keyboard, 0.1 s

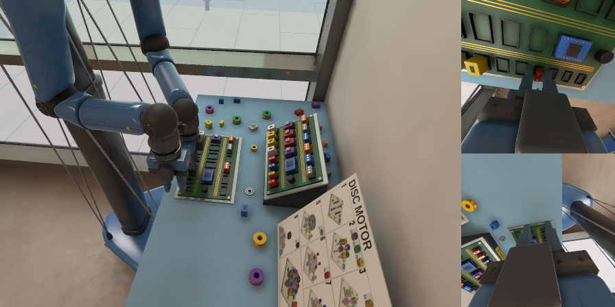R -150 593 458, 0 100 0, -99 0 11, 30. L -137 724 664, 0 100 0, -10 0 -100, 24. Base. Camera 761, 0 72 70, 100 0 0

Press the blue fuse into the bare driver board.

L> r2
